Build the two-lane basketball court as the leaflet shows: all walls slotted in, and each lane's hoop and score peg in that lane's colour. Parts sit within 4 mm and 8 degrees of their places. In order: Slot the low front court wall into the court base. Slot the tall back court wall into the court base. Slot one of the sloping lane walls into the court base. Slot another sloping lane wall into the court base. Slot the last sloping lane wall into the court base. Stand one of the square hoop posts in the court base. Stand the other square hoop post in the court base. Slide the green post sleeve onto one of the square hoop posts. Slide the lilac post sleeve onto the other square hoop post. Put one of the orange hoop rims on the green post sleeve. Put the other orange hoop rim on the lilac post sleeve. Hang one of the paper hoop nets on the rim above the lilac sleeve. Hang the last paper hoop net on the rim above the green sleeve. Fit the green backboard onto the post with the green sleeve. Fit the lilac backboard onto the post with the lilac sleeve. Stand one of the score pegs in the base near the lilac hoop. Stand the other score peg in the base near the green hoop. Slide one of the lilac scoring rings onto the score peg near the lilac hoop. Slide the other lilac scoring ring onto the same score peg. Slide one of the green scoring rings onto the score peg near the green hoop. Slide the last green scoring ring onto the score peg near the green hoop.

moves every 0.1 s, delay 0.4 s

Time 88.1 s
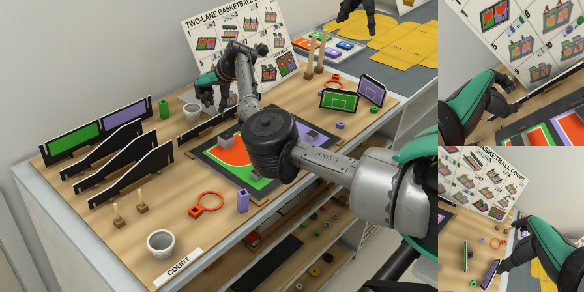C538 R592613537500600500444500583096t515488623i521606624m504606625r487607622l472604602e683587486 L492655496500600500569500428030t515476625i524430625m506431625r490460566l478461560e519608393

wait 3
L501503500
L501507500
L501512499
L500514499
L500516500
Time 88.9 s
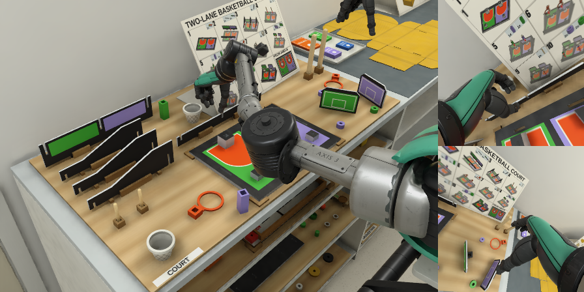C538 R592613537500600500444500583096t515488623i521606624m504606625r487607622l472604602e683587486 L492655496500600500570500428030t515476625i524430625m506431625r490460566l478461560e519609393

L501515500
L501512500
L500508500
L500504500
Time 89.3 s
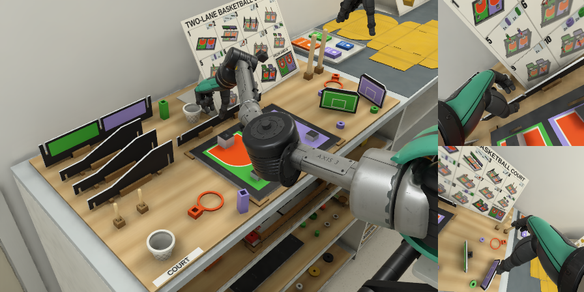C538 R592613537500600500444500583096t515488623i521606624m504606625r487607622l472604602e683587486 L492661496500600500570500428030t515476625i524430625m506431625r490460566l478461560e520611394

hold
hold
hold
Lt500494500i500505500m500505500
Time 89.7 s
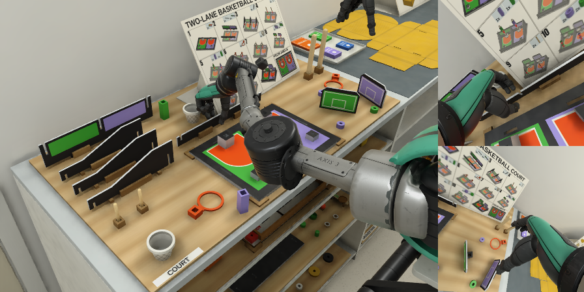C538 R592613537500600500444500583096t515488623i521606624m504606625r487607622l472604602e683587486 L493665496500600500570500428030t515476625i524430625m506431625r490460566l478461560e521613394

hold
Lt500494500i500505500m500505500
Lt500495500i500505500m500505500
Lt500496500i500505500m500505500
Lt500495500i500506500m500505500
Lt500495500i500506500m500505500
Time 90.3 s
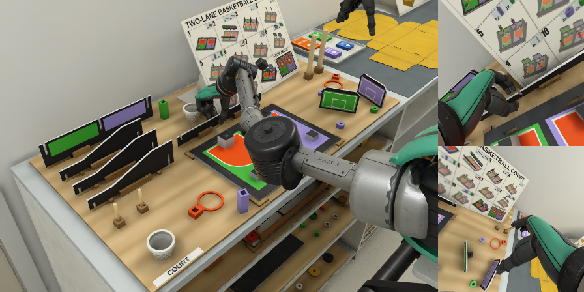C538 R592613537500600500444500583096t515488623i521606624m504606625r487607622l472604602e683587486 L493665496500600500570500428020t515470625i524435625m506436625r490460566l478461560e521613394

Lt500495500i500506500m500505500
Lt500495500i500506500m500505500
Lt500495500i500506500m500505500
Lt500498499i500502499m500501499
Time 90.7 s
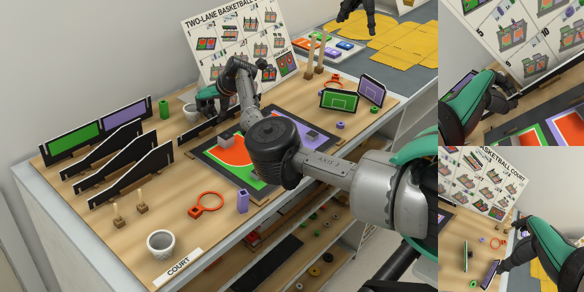C538 R592613537500600500444500583096t515488623i521606624m504606625r487607622l472604602e683587486 L493665496500600500570500428009t515465625i524441626m506441625r490460566l478461560e521613394

Lt501485494i498507496m500506496r500500498l501500499
Lt503473487i497512493m499511493r500500497l501500497
Lt504466482i496516492m499514491
Lt504468484m499514492r500500497l501500497
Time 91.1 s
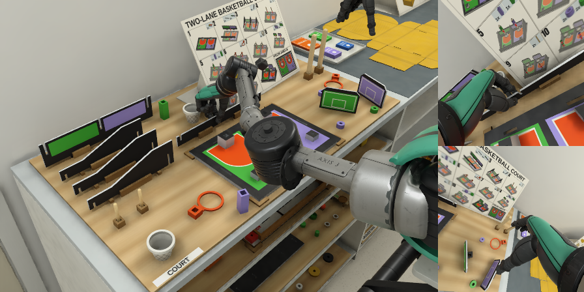C538 R592613537500600500444500583096t515488623i521606624m504606625r487607622l472604602e683587486 L493665496500600500570500429002t515463626i524446627m506446626r490460566l478461560e521613394

L500497500r500500497l501500497
L500494500
L501489500r500500497l500500498
L501485499l500500498
